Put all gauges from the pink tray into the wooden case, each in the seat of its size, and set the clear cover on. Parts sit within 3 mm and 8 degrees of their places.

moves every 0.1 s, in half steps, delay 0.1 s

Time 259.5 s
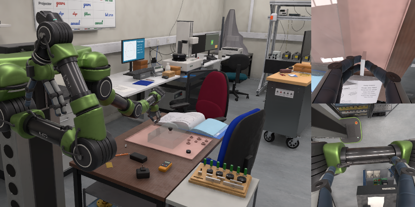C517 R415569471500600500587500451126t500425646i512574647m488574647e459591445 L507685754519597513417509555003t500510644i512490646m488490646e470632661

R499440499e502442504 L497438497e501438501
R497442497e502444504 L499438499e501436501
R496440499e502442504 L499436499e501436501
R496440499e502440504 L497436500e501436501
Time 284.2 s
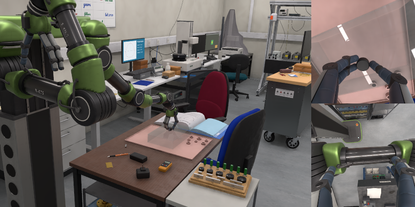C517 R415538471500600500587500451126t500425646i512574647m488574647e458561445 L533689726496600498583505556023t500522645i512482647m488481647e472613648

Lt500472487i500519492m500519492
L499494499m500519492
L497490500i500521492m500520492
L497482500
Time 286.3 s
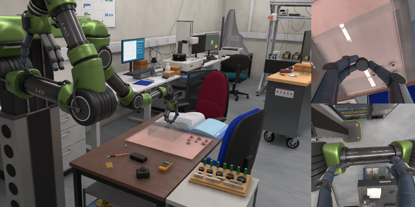C517 R415538472500600500587500451126t500425646i512574647m488574647e458561445 L533671722496600498584505553020t500518644i512482647m488482647e470618643

L502384401499526501500
L506394385497532500500
L508404374499536501500
L511416365499538501500
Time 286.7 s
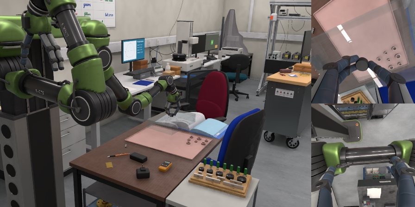C517 R415538471500600500587500451126t500425646i512574647m488574647e458561445 L535653703495600499593504537020t500518644i512482647m488482647e469624636

L516428359499540501500
L522438356499542501500
L527450353497544503500
L533458350497546503500
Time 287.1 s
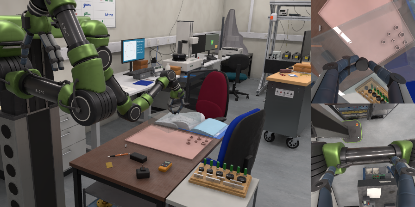C517 R415538471500600500587500451126t500425646i512574647m488574647e459561445 L539644681495600500599505516020t500518644i512482647m488482647e469629627

L538468350499548501500
L546476351499548501500
L550484352499548501500
L557490354499548501500
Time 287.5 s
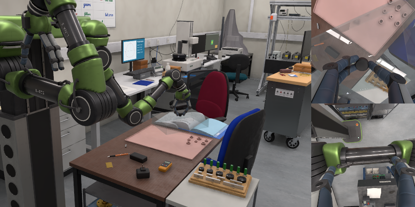C517 R415538471500600500587500451126t500425646i512574647m488574647e459561445 L545641661494600502600506494020t500518644i512482647m488482647e472631619

L563494356499548501500
L567496360499548501500
L574498364500548500500
L579502368499548499500t500477490i500522490
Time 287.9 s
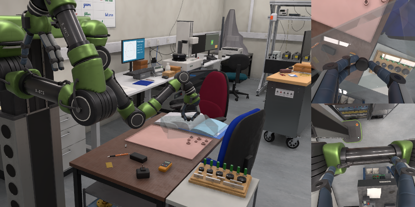C517 R415538471500600500587500451126t500425646i512574647m488574647e459561446 L556641639493600503594507468020t500518644i512482647m488482647e477630612

L585508371499546499500
L586516375500544500500
L589526378500542500500
L589536384500542500500
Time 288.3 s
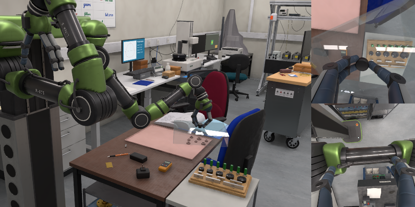C517 R415538471500600500587500451126t500425646i512574647m488574647e459561446 L572645617494600505582508443020t500519645i512482646m488482646e485627606

L589548389500540500500
L588560396499538499500
L586576405500534497500
L578590417500530497500
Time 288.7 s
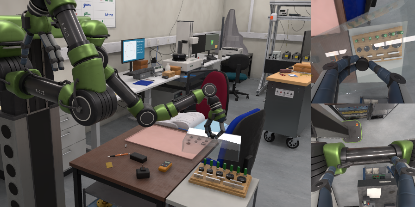C517 R415538471500600500587500451126t500425646i512574647m488574647e459561446 L587655601495600506569508428020t500519645i512482646m488482646e494621600

L563606433500524497500
L542618455500516497500
L523616475500510497500
L510602490
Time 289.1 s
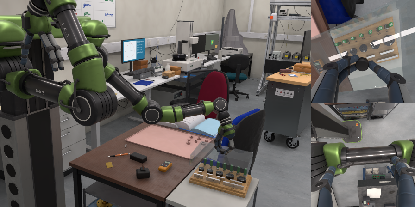C517 R415538471500600500587500451126t500425646i512574647m488574647e459561446 L594674594495600507562508422020t500519645i512482646m488482646e499616597

L500576497
L497544500
hold
hold
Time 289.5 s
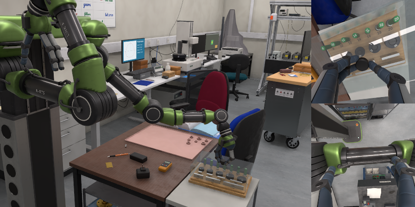C517 R415538472500600500587500451126t500425646i512574647m488574647e459561446 L595682594496600507561508421020t500519645i512482646m488482646e500616597

L497496500500500500500
hold
hold
hold
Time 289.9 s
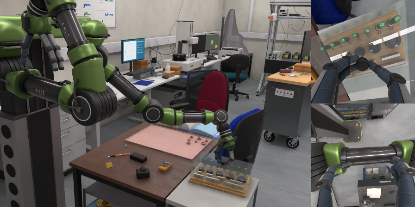C517 R415538471500600500587500451126t500425646i512574647m488574647e459561446 L595682594496600507561508421020t500519645i512482646m488482646e500615597

L497498500
L497500500499500499500
L496502499
L496502499
L496506499
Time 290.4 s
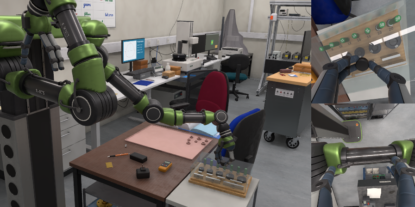C517 R415538471500600500587500451126t500425646i512574647m488574647e459561446 L595683594496600506561507421020t500519645i512482646m488482646e500616597

L497508500
L497508500
L497506500m500522490
L497506500
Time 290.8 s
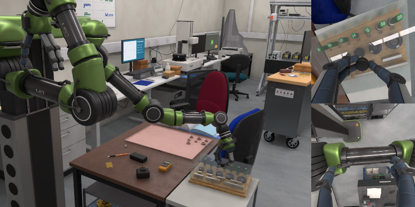C517 R415538471500600500587500451126t500425646i512574647m488574647e459561446 L595685594496600506561507421020t500519645i512482646m488482646e500615597

L497504500
L496502499
hold
hold
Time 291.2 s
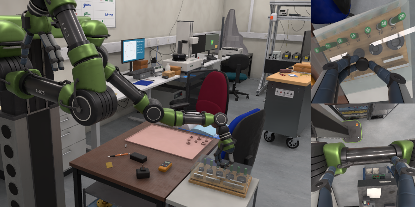C517 R415538471500600500587500451126t500425646i512574647m488574647e459561446 L595686594496600506561507421020t500519645i512482646m488482646e500615597

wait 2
L497496500t500488496i500511496m500511496
Lt500501500i500501500m500501500
Lt500501500i500499500m500499500
Lt500502500i500497500m500498500
Lt500503500i500497500m500497500
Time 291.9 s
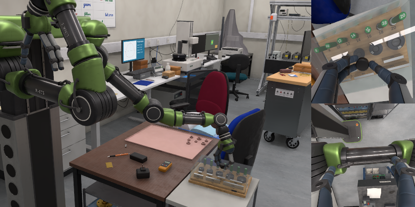C517 R415538471500600500587500451126t500425646i512574647m488574647e459561446 L595686594496600506561507421025t500522645i512479647m488479647e500615597

Lt500506500i500493500m500493500
Lm500493500
Lm500495500
Lm500498500
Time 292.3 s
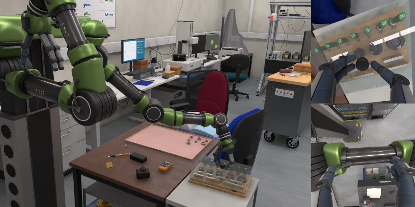C517 R415538471500600500587500451126t500425646i512574647m488574647e459561446 L595686594496600506561507421037t500527645i512473647m488473647e500615597

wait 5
L496486499t500509501i500492500m500492500
L496464499t500513501i500488500m500488500
L497436500t500511500i500489500
L497408500
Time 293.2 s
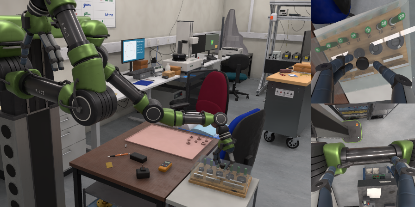C517 R415538471500600500587500451126t500425646i512574647m488574647e459561446 L594684594496600506561507421055t500537646i512465647m488465647e500616597

L497394500
L496394499
L496416499
L496446499
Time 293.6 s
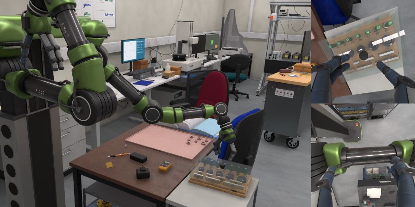C517 R415538471500600500587500451126t500425646i512574647m488574647e459561446 L595668594497600506561507421062t500540645i512461647m488461647e499616597

hold
hold
hold
hold
